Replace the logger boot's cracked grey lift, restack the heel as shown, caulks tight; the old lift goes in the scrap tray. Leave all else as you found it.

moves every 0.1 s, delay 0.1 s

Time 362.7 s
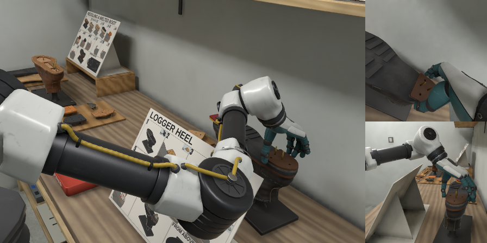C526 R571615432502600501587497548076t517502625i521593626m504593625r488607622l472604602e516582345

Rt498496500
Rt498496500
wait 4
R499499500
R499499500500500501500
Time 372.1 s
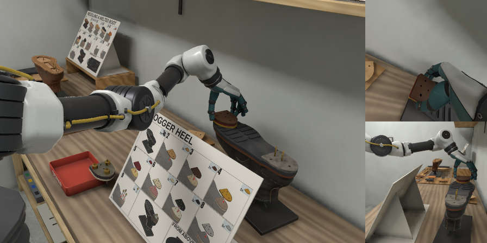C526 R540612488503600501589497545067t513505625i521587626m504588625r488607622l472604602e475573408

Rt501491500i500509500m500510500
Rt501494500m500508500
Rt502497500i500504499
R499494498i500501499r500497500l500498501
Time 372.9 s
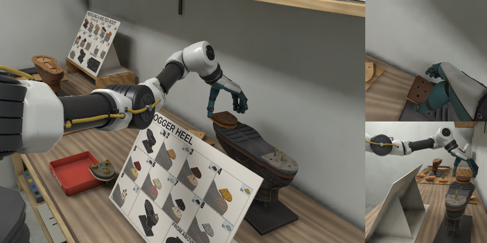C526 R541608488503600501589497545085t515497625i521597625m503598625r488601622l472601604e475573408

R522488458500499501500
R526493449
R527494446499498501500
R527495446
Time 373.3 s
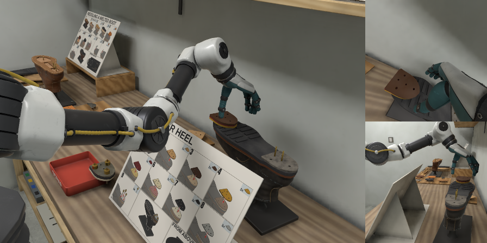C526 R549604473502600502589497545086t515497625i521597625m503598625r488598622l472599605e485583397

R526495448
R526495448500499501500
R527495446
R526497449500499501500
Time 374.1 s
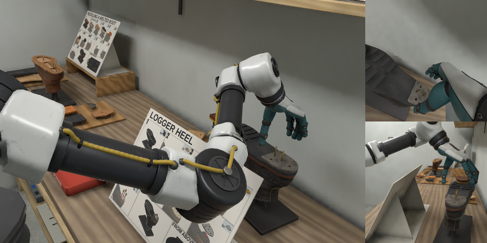C526 R570604434501600501588498548086t515497625i521597625m503598625r488598622l472599605e516580351

hold
hold
hold
hold
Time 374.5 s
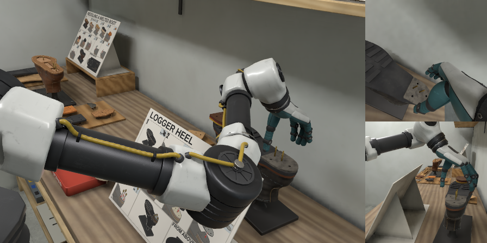C526 R571605432501600501587498549086t515497625i521597625m503598625r488598622l472599605e518576345

hold
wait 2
R499498500
hold
hold
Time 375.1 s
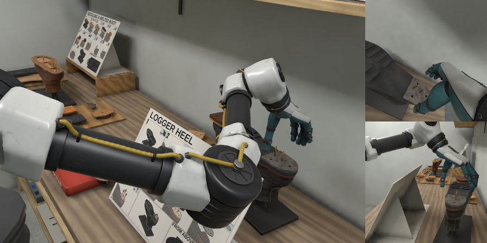C526 R571605432501600501587498549086t515497625i521597625m503598625r488598622l472599605e518576345

hold
R499503499
R498508499
R498515499
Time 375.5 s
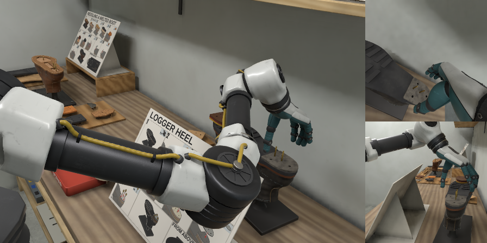C526 R571606432501600501587499549086t515497625i521597625m503598625r488598622l472599605e518576346

R498520499
R499520499
R499516500
R499510500
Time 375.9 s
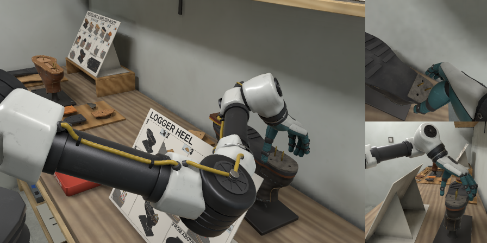C526 R571614432501600501587499549086t515497625i521597625m503598625r488598622l472599605e517580345

R499505499
R499501499
hold
hold
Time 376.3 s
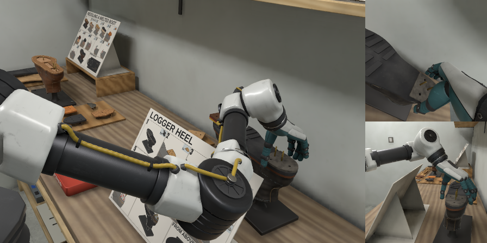C526 R571617432501600501587499549086t515497625i521597625m503598625r488598622l472599605e516582345

hold
hold
R498498500
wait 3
Rt499506500i500494501m500494500r500503500l500503498
Rt499507500
Rt499508500i500494501m500494500l500504498
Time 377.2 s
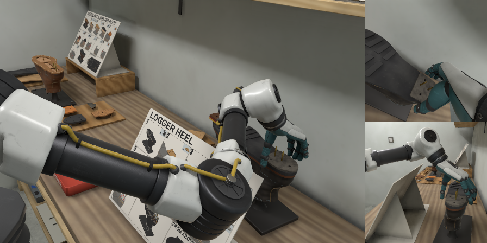C526 R571617432501600501587499549083t515498625i521596625m503597625r488599622l472599605e516582346

Rt500507500i500494501m500495500r500502500l501501500
Rt500507500i500494500m500495500r500502500
Rt501508500i500496500m500495500r500502500l500502499
Rt501510500i500495500m500495500r500502500
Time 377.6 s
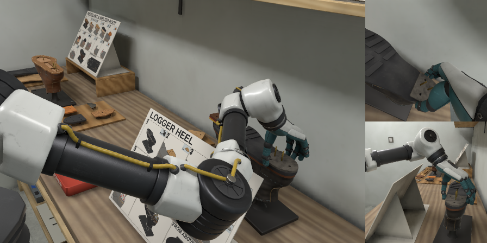C526 R571617432501600501587499549069t514505625i521589626m504589625r488602622l473602604e516582346

Rt500511500i500494500m501495500r500502500
Rt499511500r500502500
Rr500502500
Rr500502500
Rt499511500
hold
R499496500
R498494499
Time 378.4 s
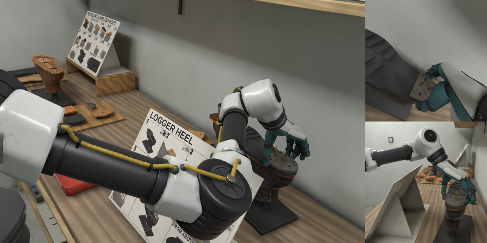C526 R571617432501600501587498549067t514506625i522588626m504588625r487607622l472604602e516582346

R498491499500500500500
R499488499
R499488500
R498489500
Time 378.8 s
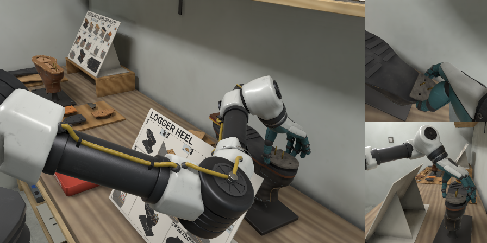C526 R571615432501600501587499549066t513506625i522588626m504588625r487607622l472604602e516581346

R498491499
hold
hold
hold
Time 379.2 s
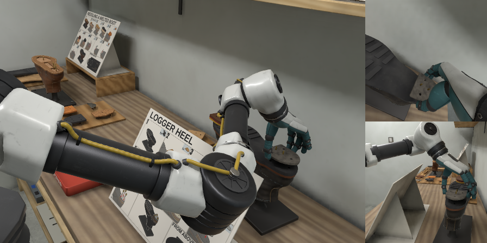C526 R571612432501600501587499549066t513506625i522588626m504588626r487607622l472604602e517579346

R498496500
R498494499
R499491499
R499489498
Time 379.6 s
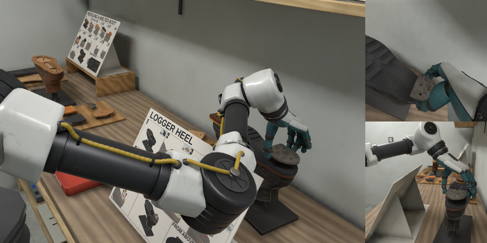C526 R571611432501600501587499549066t513506625i522588626m504588626r487607622l472604602e517579346

R499486499
R498485499
R498483501
R497481502
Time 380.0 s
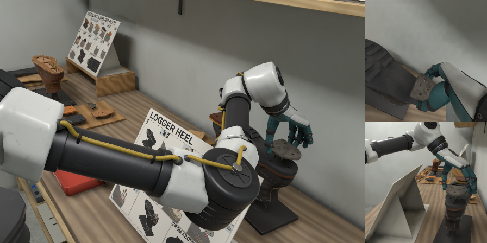C526 R571607432501600501587499549066t513506625i522588626m504588626r487607622l472604602e518577346

R496482504
R496483505
R496487505
R496491504
